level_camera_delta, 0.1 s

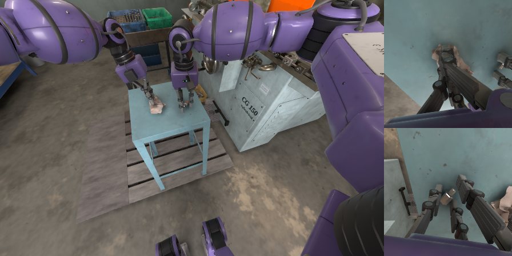R -25 390 415, 0 100 -1, -100 0 -7, 23. L -183 388 447, 29 95 -9, 94 -27 21, 0. Camera 1201, 0 81 58, 100 0 0

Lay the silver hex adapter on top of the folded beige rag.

R500501500500500500485 L500500500
